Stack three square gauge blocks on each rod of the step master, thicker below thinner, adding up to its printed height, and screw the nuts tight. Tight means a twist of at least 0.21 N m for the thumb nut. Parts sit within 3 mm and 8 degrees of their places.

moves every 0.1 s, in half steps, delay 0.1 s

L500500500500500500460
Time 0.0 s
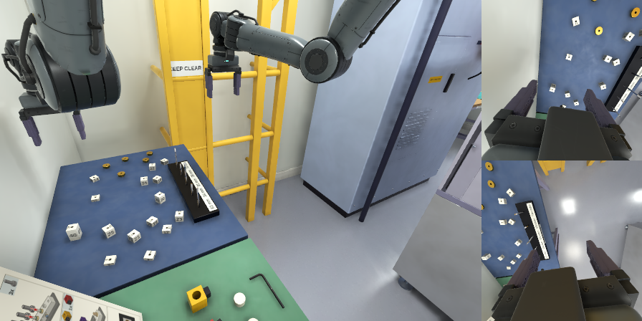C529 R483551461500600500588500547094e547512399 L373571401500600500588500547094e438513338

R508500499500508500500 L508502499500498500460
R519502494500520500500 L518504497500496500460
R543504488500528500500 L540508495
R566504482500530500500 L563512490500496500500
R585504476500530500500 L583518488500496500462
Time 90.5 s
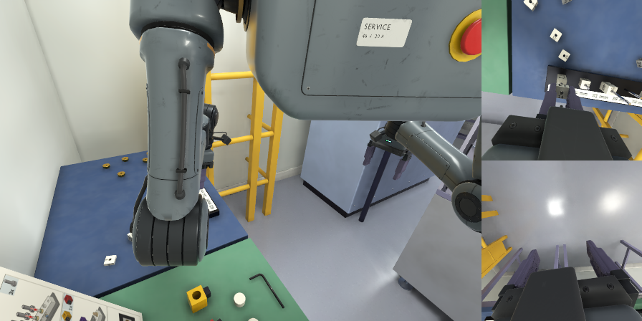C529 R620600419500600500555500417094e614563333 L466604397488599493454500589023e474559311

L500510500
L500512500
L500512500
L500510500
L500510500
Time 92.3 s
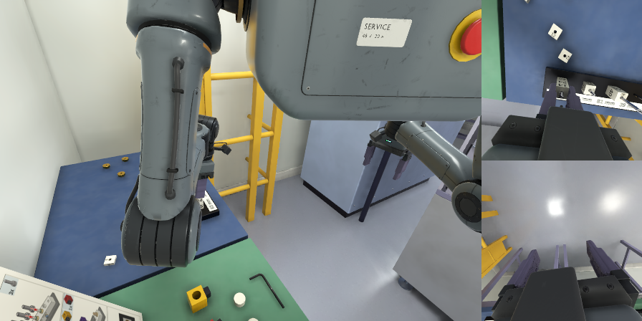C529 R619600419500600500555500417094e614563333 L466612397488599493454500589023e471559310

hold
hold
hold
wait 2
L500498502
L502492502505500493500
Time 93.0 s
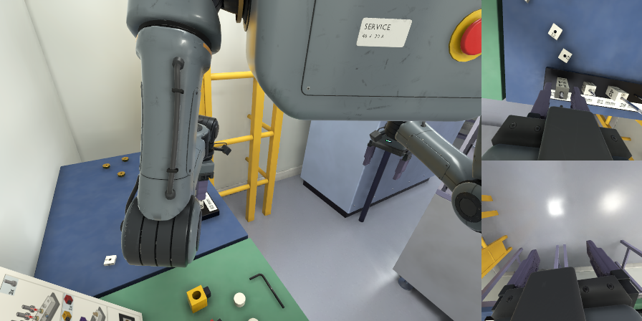C529 R619600419500600500555500417094e614563333 L466612397488599493454500589040e471559310

L500488502508500486500
L502488500507498484500
L500488498508496486500
L500494498504484491500
L500498498502464498500
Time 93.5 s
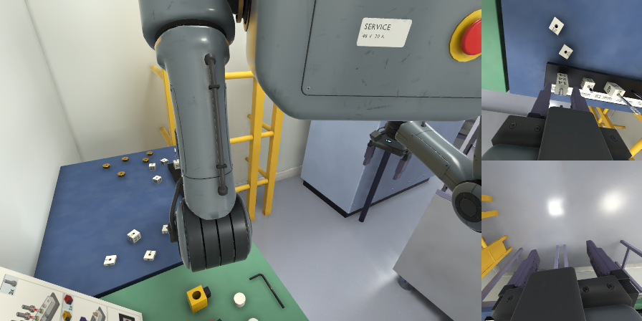C529 R620600419500600500555500417094e614563333 L467610397501600500449501586040e490558310

L498500500500436502500
L498500500500420502500e477500494
L500500500500434500500
L502496502500456500500
L500486502500476500500
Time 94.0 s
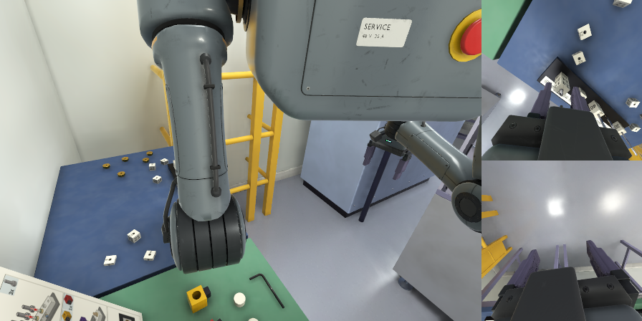C529 R620600419500600500555500417094e614563333 L467609397500600500410500544040e486558308

L494472503500488500500
L486456513500488500500
L475446527500486500500
L458454547500486500500
L445470563500484500500
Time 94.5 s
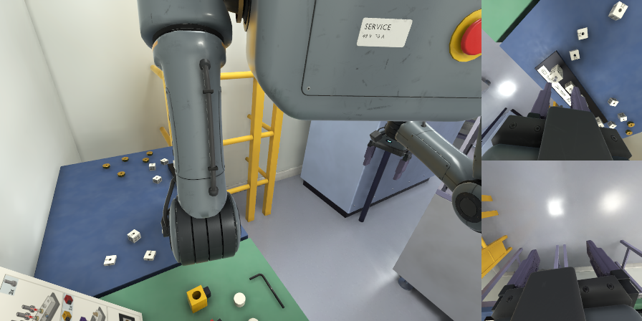C529 R620600419500600500555500417094e614563333 L461598403500600500405500531040e484562317

L436488573500484500500
L430500574500484500500
L430506574500484500500
L431508576500484502500
L431510576500484502500
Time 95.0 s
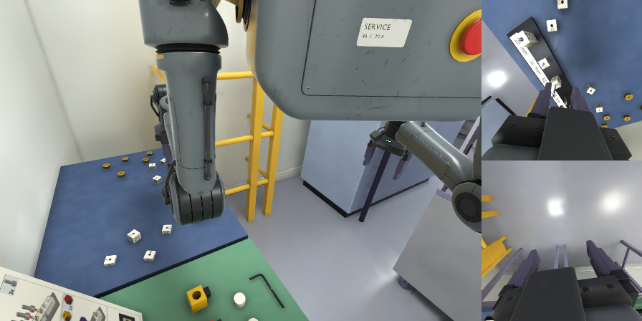C529 R620600419500600500555500417094e614563333 L442598424500600500401500516040e475566343

L429510576500484500500
L429510576500486500500
L431510576500486502500
L431510576500484502500
L432516574502484502500
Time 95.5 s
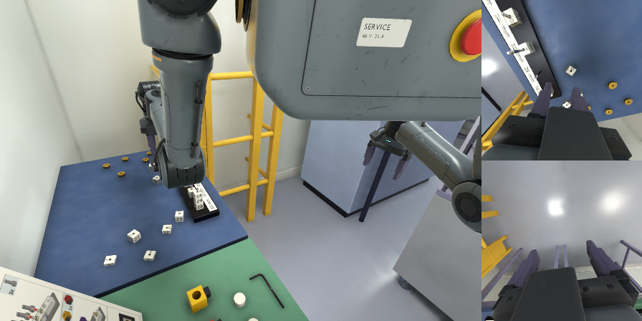C529 R620600419500600500555500417094e614563333 L422601445501600499400501501040e463562367

L436528571502484502500
L445542563500484502500
L458552547500484502500
L471558530502484502500
L486556515502484502500
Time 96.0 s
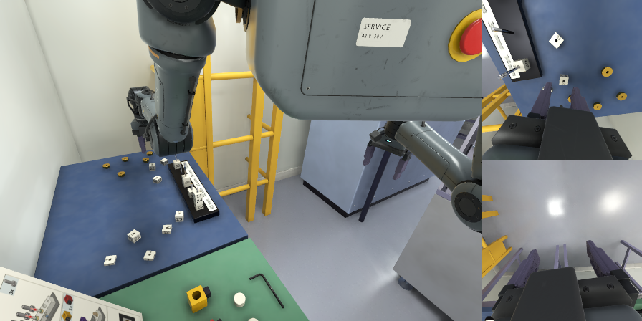C529 R619600419500600500555500417094e614563333 L408612460501600500401500485040e455554383

L495546507500486502500
L498532502
L500518500500498500500
hold
hold
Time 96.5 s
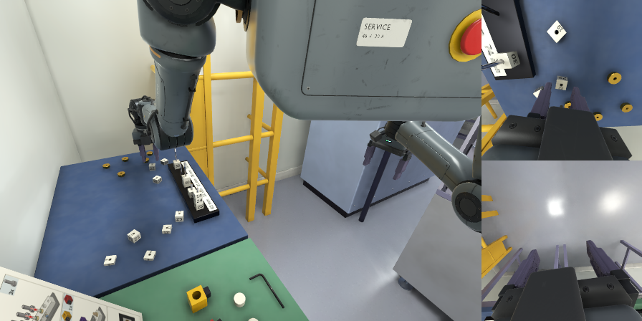C529 R620600419500600500555500417094e614563333 L408620461500600499402500478040e455552386

hold
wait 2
L500514502
L500528502
L500532500
L500532500
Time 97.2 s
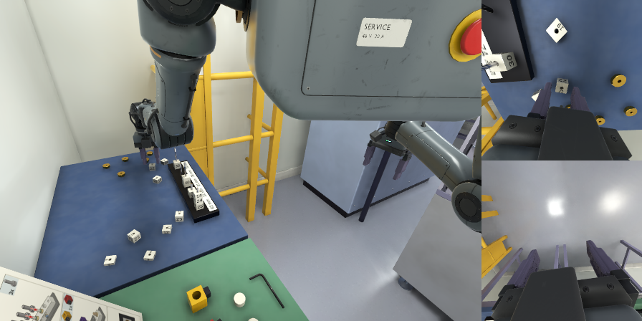C529 R620600419500600500555500417094e614563333 L408625461500600499402500478040e455552387

L500526500
L500516500
L500508500
hold
hold
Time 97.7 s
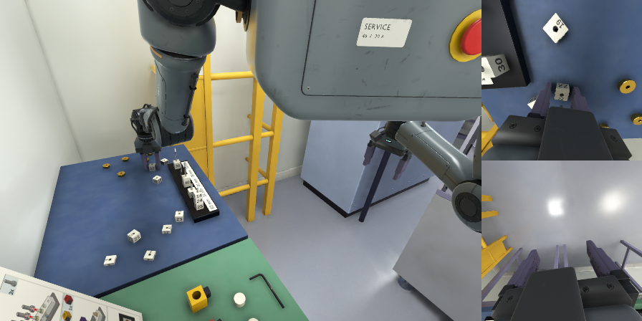C529 R620600419500600500555500417094e614563333 L408629461500600499402500478040e455551388

hold
hold
L500500500502500500460
hold
hold
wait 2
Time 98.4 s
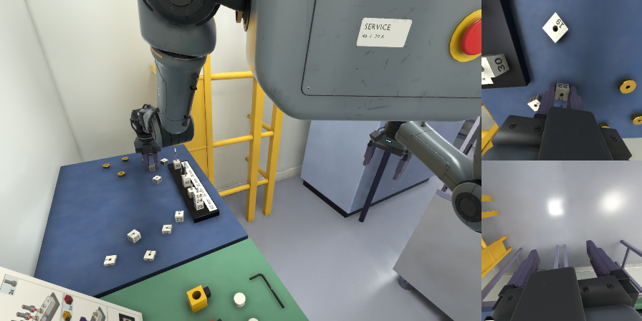C529 R620600419500600500555500417094e614563333 L408629461500600500402500478023e455551388

hold
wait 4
L500494500
L500484498498504500500
L507470493500514500500
L519456484500526500500
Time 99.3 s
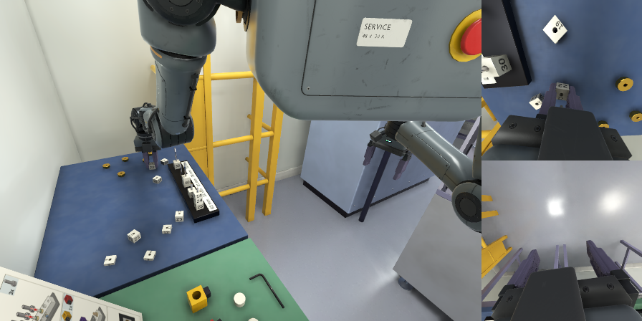C529 R619600419500600500555500417094e614563333 L408625461500600500401500483023e456553386

L532454474500534500500
L539458470500536500500
L543462468500536500500
L544464465498536500500
L544466463498536498500
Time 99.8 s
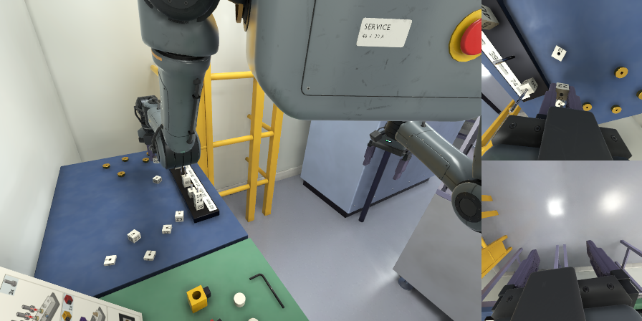C529 R620600419500600500555500417094e614563333 L419613452499600500401499517023e462560372

L546468463500538498500
L546468463500538500500
L546470463500536500500
L546470463500536498500
L546470463498536498500
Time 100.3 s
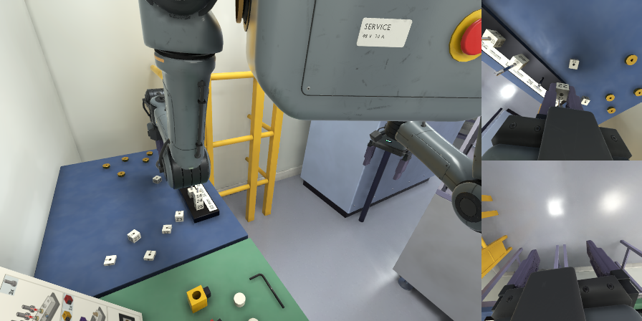C529 R619600419500600500555500417094e614563333 L432604441500600501414500551023e470565360

L546470463498536500500e535506469
L548470463500536500500
L548474463500536498500
L546478465498536500500
L541484468498536500500
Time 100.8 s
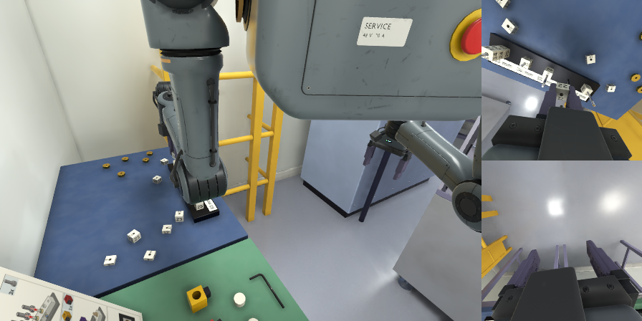C529 R620600419500600500555500417094e614563333 L445597431499600500437500578023e479566351

L534494473500536498500
L523504481500528498500
L511510492500512500500
L502510500
L498504500500500500500
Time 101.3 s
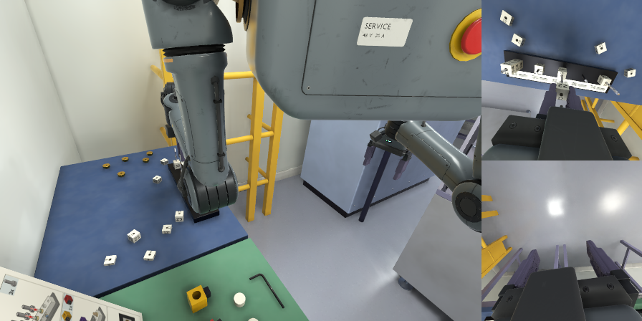C529 R620600419500600500555500417094e614563333 L451598427500600500453500589023e483566346

hold
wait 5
L500502500
L500504502
L500506502
L500508500
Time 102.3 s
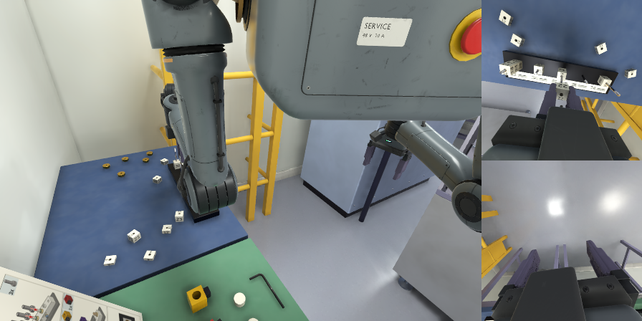C529 R620600419500600500555500417094e614563333 L451598427500600500453500589023e483566346

L500512500
L500512500
L500508500
L500504500
hold
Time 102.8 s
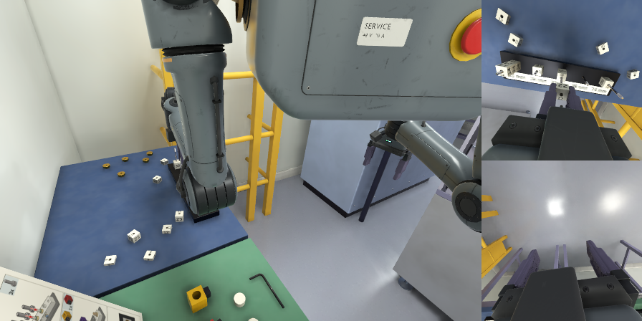C529 R620600419500600500555500417094e614563333 L451601427500600500453500589023e483566345

hold
hold
L500510500
L500524500
L500536500
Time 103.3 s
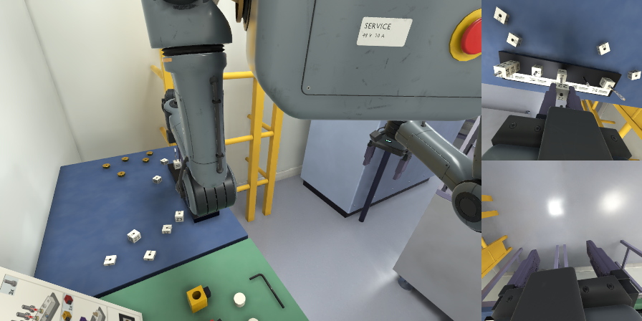C529 R620600419500600500555500417094e614563333 L451604427500600500453500589023e483566344

L500542500
L500538500
L500528500
L500518500
L500512500
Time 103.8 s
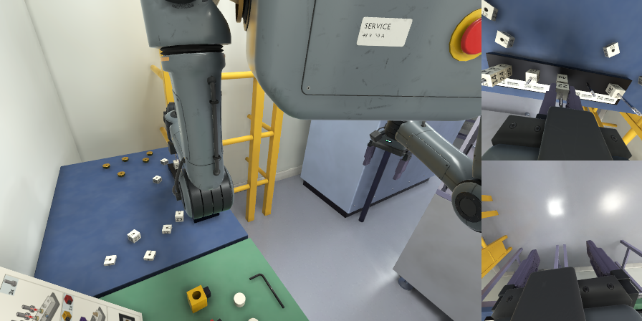C529 R620600419500600500555500417094e614563333 L451613427500600500453500588023e481566342

hold
hold
L500502500500500500517
hold
hold
hold
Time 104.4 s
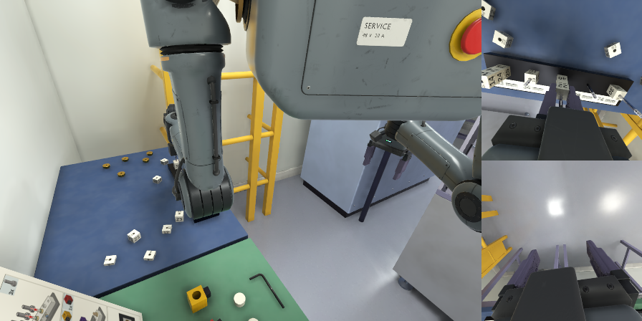C529 R620600419500600500555500417094e614563333 L451614427500600500453500588037e481566342

hold
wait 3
L500498500
L500488500
L500476500500502500500
L498456502500512500500
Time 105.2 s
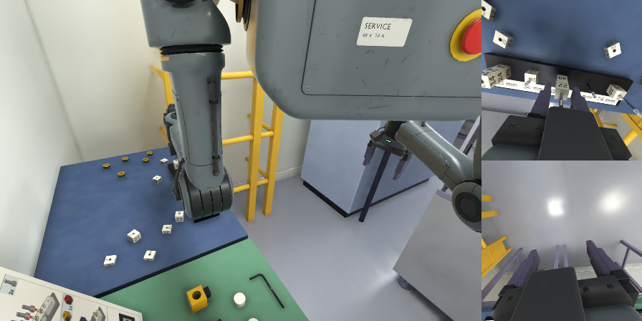C529 R620600419500600500555500417094e614563333 L451612427500600500454500589040e482566343

L493440503500522500500
L481442508500528500500e515500536
L470454512500532500500
L453478519500534500500
L437502524498536500500
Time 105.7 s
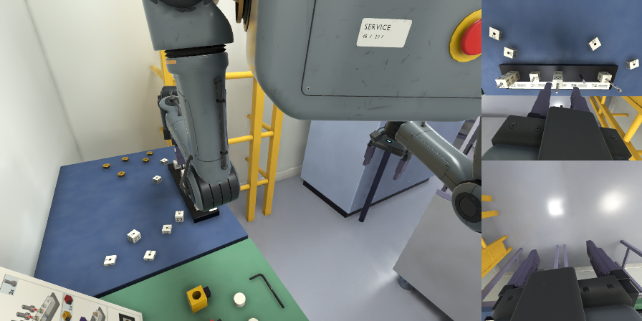C529 R620600419500600500555500417094e614563333 L445598429500600501477499597040e483566352

L431524525498534500500
L431536525500534500500
L437546522500534500500
L441550521500534502500
L450550517502534502500
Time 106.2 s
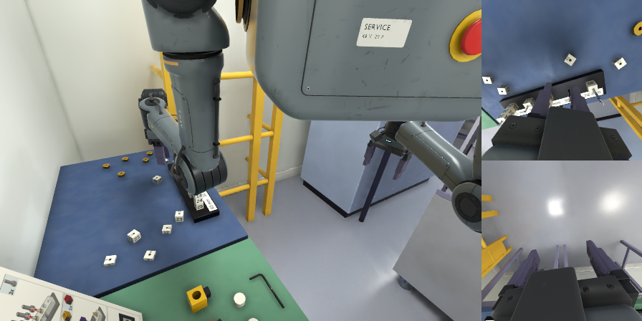C529 R620600419500600500555500417094e614563333 L427607436500600499510501599040e473565362

L464548513502534500500
L479544508500536500500
L487536507500532500500
L494526503500518500500
L498516500
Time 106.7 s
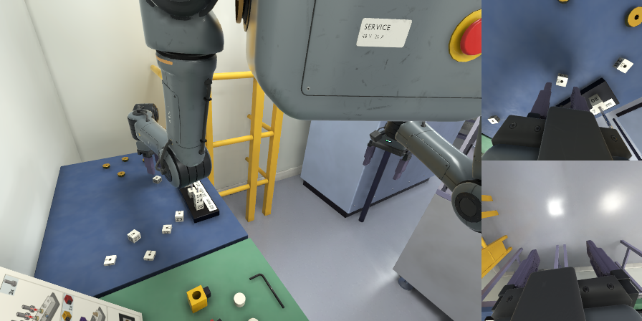C529 R619600419500600500555500417094e614563333 L420619439500600499541500591040e466563364

hold
hold
L500500500
hold
hold
L502512500
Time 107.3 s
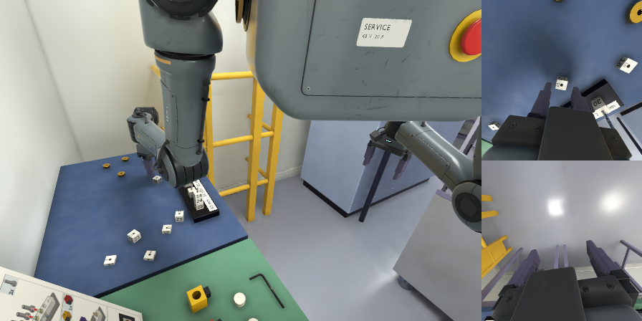C529 R620600419500600500555500417094e614563333 L419621439500600500541500591040e466564364

L502526500
L500534500
L498534500
L498526500
L500516500
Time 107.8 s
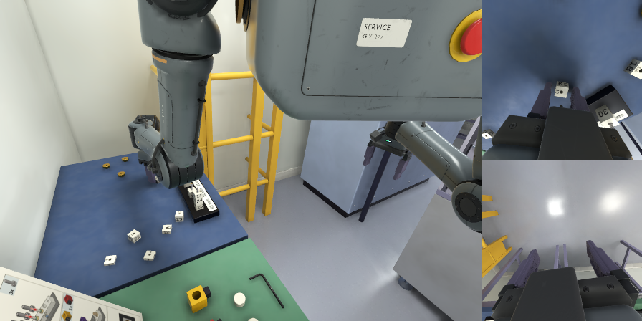C529 R619600419500600500555500417094e614563333 L419629439500600499541500591040e463563362

hold
L500502500
hold
hold
hold
L500500500500500500460
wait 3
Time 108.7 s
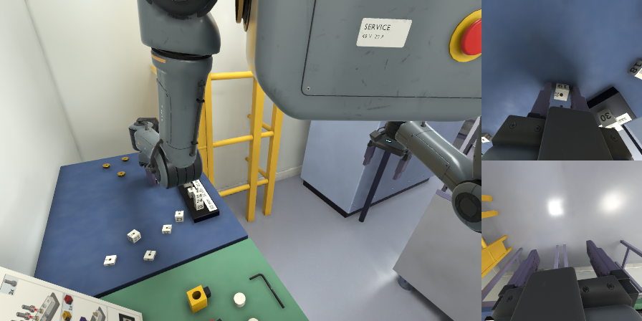C529 R620600419500600500555500417094e614563333 L420630439500600500541500591033e463563362

hold
hold
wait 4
L500492500
L500482500500498500500
L508468499502488500500
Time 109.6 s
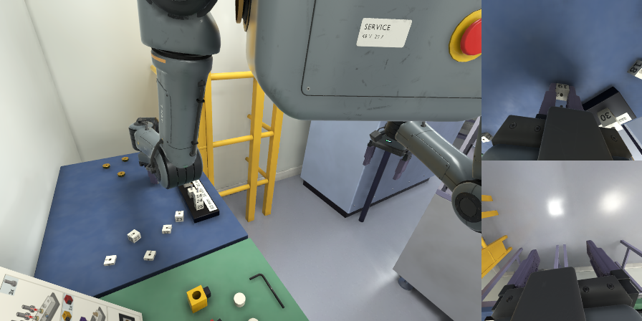C529 R620600419500600500555500417094e614563333 L420628439500600500541500591023e464563362

L519454492500476500500
L528446489500470500500
L536444487500468500500
L540446484498468500500
L544448484498468500500
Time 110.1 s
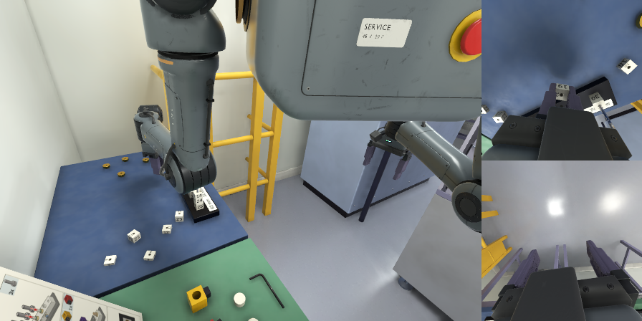C529 R620600419500600500555500417094e615563333 L426615436500600501517499599023e474565359

L546450483500468500500e534502485
L548452483500468500500
L548454483500466498500
L547454481500466498500
L547458481498468500500
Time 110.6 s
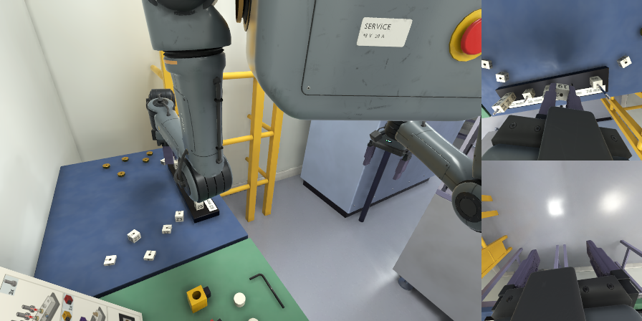C529 R620600419500600500555500417094e614563333 L440601431500600501485499599023e482566353

L548468483498468500500
L540484486500468500500
L530504488500468498500
L517516493500476498500
L506518499500490500500
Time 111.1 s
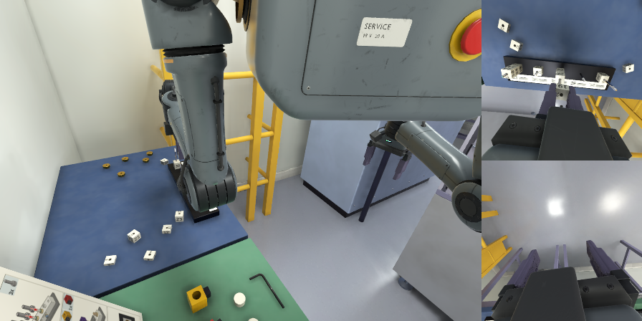C529 R620600419500600500555500417094e614563333 L450596427500600500456500590023e483566346

L502510500
L500504500
hold
hold
hold
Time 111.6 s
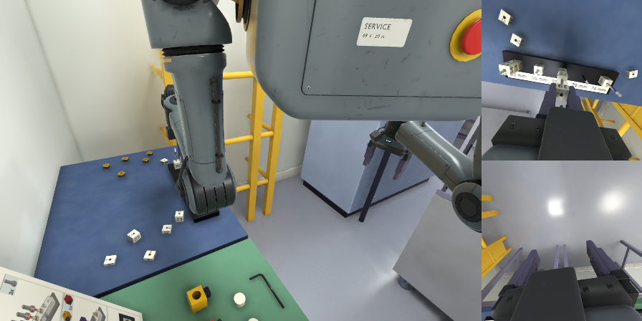C529 R620600419500600500555500417094e614563333 L451599427500600500454500589023e483566345

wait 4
L500502500
L500506500
L500510500
L500512500
L500512500
L500508500
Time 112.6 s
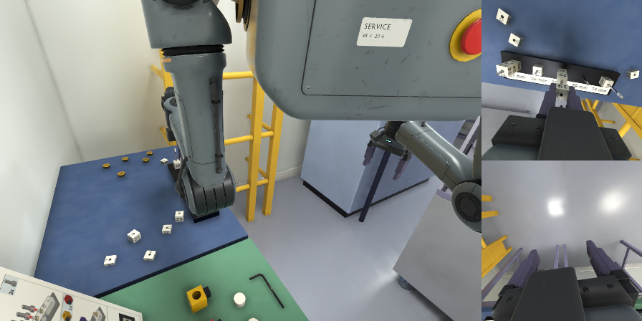C529 R620600419500600500555500417094e614563333 L451601427500600500454500589023e482566345

hold
hold
hold
L500510500
L500522500
L500528500
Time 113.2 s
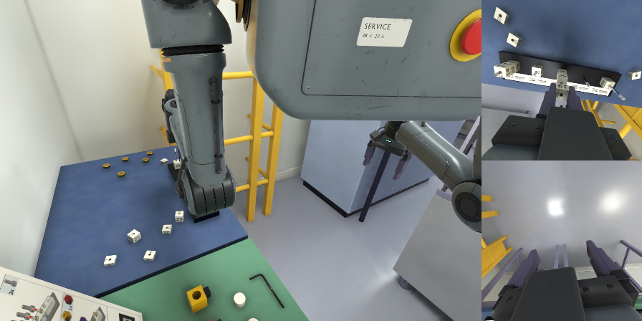C529 R620600419500600500555500417094e614563333 L451603427500600500454500589023e482566344

L500526500
L500518500
L500512500
hold
hold
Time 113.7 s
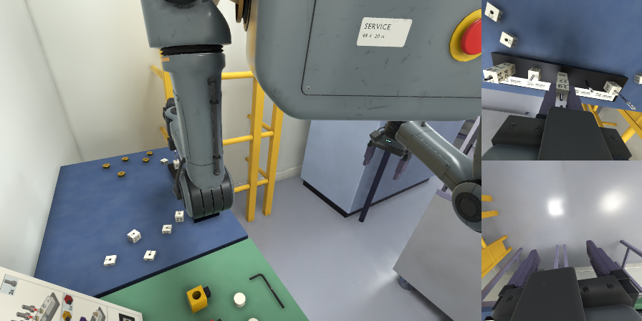C529 R620600419500600500555500417094e614563333 L451609427500600500454500589023e482566343

L498502500500500500519
hold
hold
hold
L500500500
hold
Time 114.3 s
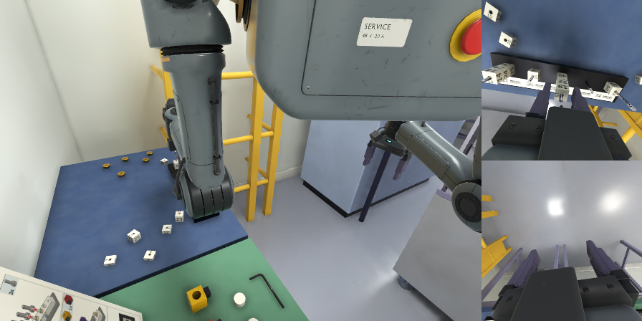C529 R620600419500600500555500417094e614563333 L451609427500600500454500589042e482566343

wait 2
L500498500
L500488500
L500474500
L498460500
L491454504e508500521
L467464510
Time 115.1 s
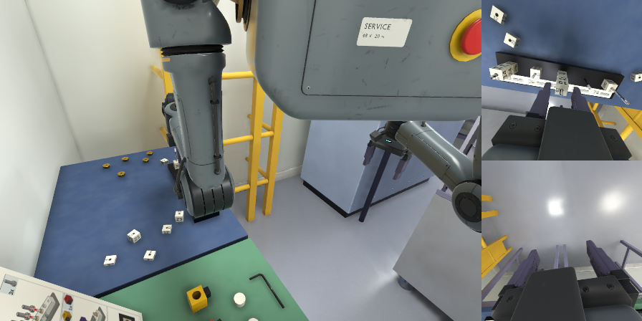C529 R620600419500600500555500417094e614563333 L450602427500600500454500589042e483566346

L444480517
L422498521
L409514525
L406524528
L407528528
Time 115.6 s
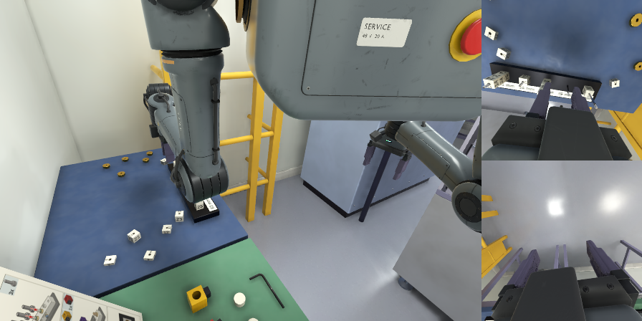C529 R620600419500600500555500417094e614563333 L431601432500600500454501589042e474565358

L407528526
L407528526
L407530526
L407530526
L409530525
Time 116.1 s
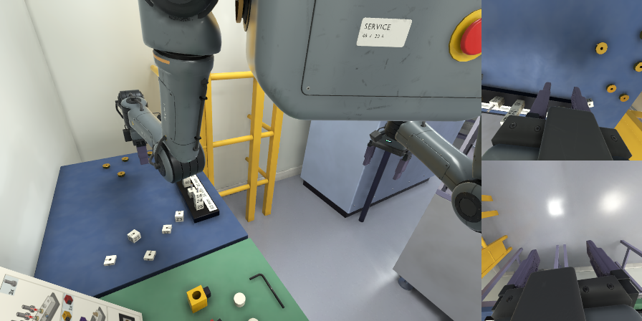C529 R620600419500600500555500417094e614563333 L405609440501600499454501589042e458560370

L413530524
L425532522
L438530518
L454530513
L469528508
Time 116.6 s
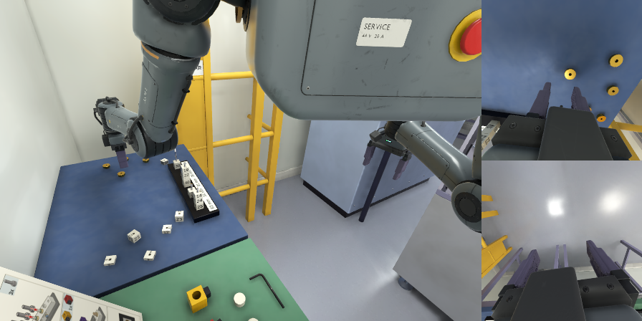C529 R619600419500600500555500417094e614563333 L384617446501600499454501589042e443551380

L485522505
L494516501
L498510500
hold
hold
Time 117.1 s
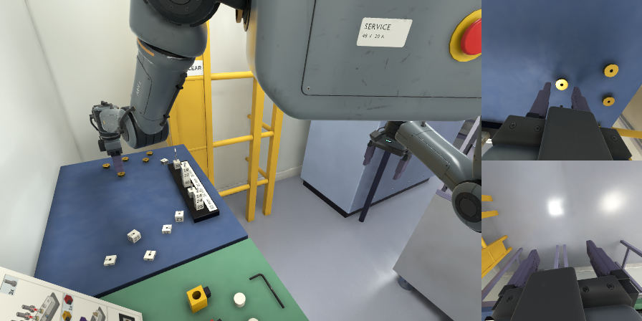C529 R620600419500600500555500417094e614563333 L381622447500600500454500589042e441549381

hold
L502500500
hold
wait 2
L500510500
L500522500
